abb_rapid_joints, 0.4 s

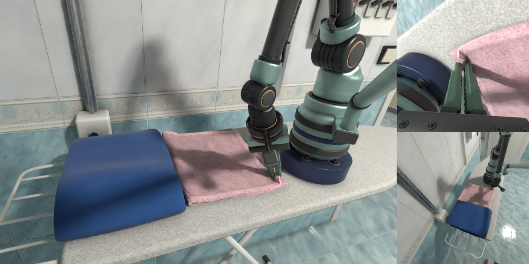R joints -56 23 146 37 133, 79 118 904, -25 -37 -90, 93 16 -32, 4. Camera 69 610 1244, 36 -81 -47, -90 -43 5
MoveAbsJ [-56.0,23.4,145.6,37.3,133.3], vmax, fine, tool0;
g_MoveTo 3.9;

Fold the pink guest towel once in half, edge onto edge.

g_MoveTo 18.9;
